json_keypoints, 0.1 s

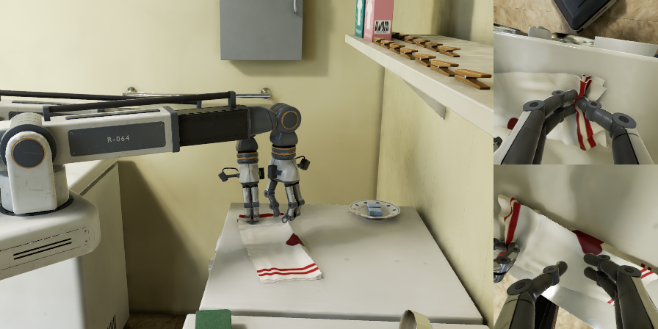R 581 -366 76, -1 0 -100, 0 -100 0, 23, tips 0 -21 145, 12 19 146, -12 19 146. L 599 -228 21, -11 -23 -97, 60 76 -25, 0, tips 0 10 143, 12 -5 145, -12 -5 145. Camera -296 -1256 575, 62 73 -28, 76 -65 -1
{"right": {"points": [581.6, -365.8, 196.4, 581.1, -344.2, 76.4, 580.9, -387.5, 76.4], "thumb": [0.0, -21.0, 144.8], "index": [11.5, 19.5, 145.9], "middle": [-11.5, 19.3, 146.1]}, "left": {"points": [612.3, -200.6, 137.2, 605.1, -220.7, 18.6, 593.2, -235.9, 23.6], "thumb": [0.0, 10.1, 143.2], "index": [11.5, -5.1, 144.7], "middle": [-11.5, -5.2, 144.8]}}

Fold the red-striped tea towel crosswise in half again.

{"right": {"points": [608.8, -334.3, 193.7, 613.6, -311.8, 73.7, 603.8, -356.0, 73.6], "thumb": [0.0, -21.4, 145.3], "index": [11.5, 20.7, 146.1], "middle": [-11.5, 20.6, 146.3]}, "left": {"points": [615.6, -192.4, 135.5, 605.3, -220.7, 18.9, 593.2, -235.9, 25.5], "thumb": [0.0, 7.9, 142.4], "index": [11.5, -3.2, 143.9], "middle": [-11.5, -3.3, 144.0]}}
